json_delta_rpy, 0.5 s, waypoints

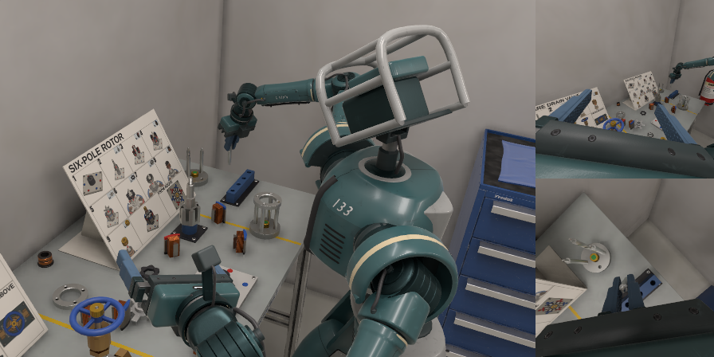R 252 -709 140, 17 -30 -94, -86 -52 1, 11. L 443 272 446, 36 -93 -7, -90 -33 -27, 110. Base. Camera 435 917 948, -17 -86 -49, -99 14 9

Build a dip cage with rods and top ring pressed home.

{"right": {"position": {"x": 70.6, "y": 8.5, "z": -27.9}, "rotation": {"roll": -0.2, "pitch": 0.0, "yaw": 18.0}, "grip": 0.00}, "left": {"position": {"x": -0.1, "y": 0.1, "z": 0.0}}, "base": {"forward": -0.1, "left": 0.0, "turn_left": 0.0}}
